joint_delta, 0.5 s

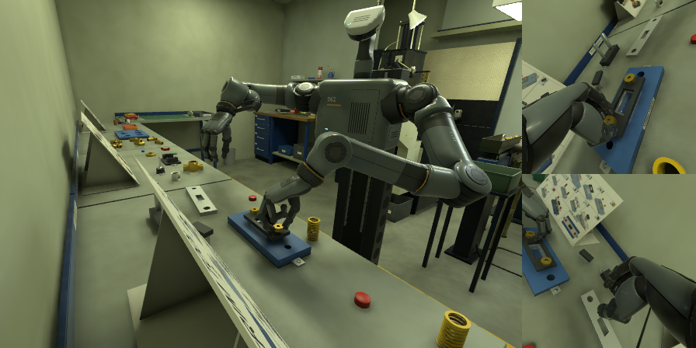R joints 59 81 -58 128 61 -60 53, 564 -177 1037, 1 1 -100, 96 27 1, 32, tips 17 22 124, 26 71 125, 6 71 124, -13 40 67. L joints 30 41 -32 111 51 -71 5, 580 107 922, 0 0 -100, -71 70 0, 16, tips 17 -33 122, 25 -64 124, 6 -66 124, -13 -42 57. Torso joints 660. Base. Camera 998 480 1232, -65 -69 -31, -73 68 2

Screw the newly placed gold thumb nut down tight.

R500500500500500500500499t500500500i500500500m500500500r500500500 L501500500500501499501512t500508501i500493500m500493500r500500501 B500500500
